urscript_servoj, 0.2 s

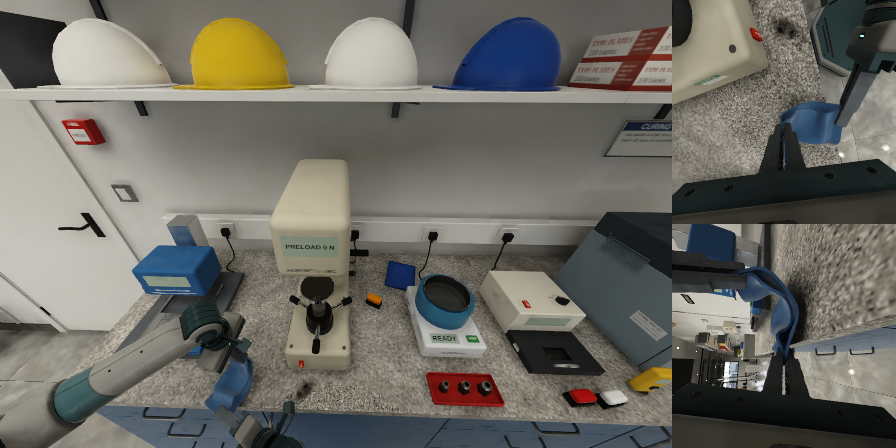R joints -3 -5 -57 87 13 -19 71, 350 326 875, 41 84 -34, -16 -30 -94, 5. L joints 21 50 -41 127 44 -94 -46, 461 295 956, 18 -2 -98, -97 16 -18, 5. Torso joints 915. Camera 142 6 1659, 83 2 -56, 3 -100 0
servoj([-0.0580, -0.0801, -0.9999, 1.5109, 0.2340, -0.3402, 1.2307]) # right
rq_move(245) # right
servoj([0.3611, 0.8770, -0.7174, 2.2110, 0.7719, -1.6373, -0.8047]) # left
rq_move(245) # left
set_torso([0.915])

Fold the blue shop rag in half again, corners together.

servoj([-0.0598, -0.0813, -0.9979, 1.5138, 0.2316, -0.3455, 1.2310]) # right
rq_move(255) # right
servoj([0.1315, 0.9810, -0.6478, 2.3917, 0.5058, -1.4276, -0.7170]) # left
rq_move(255) # left
